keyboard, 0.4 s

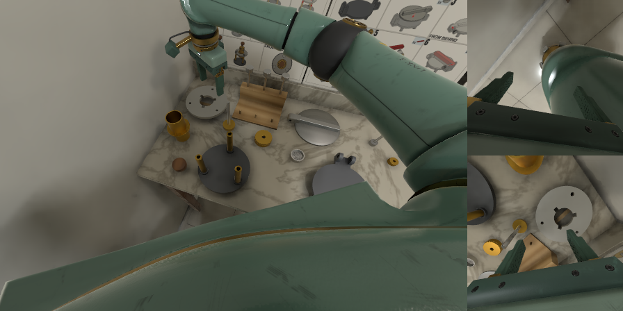R -68 392 439, 1 100 -1, -64 1 77, 75. L -240 883 -72, 0 100 0, 97 0 26, 110. Base. Head -15 64. Camera 1351, 0 90 44, 100 0 0

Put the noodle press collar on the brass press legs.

R> a1 f40 q1
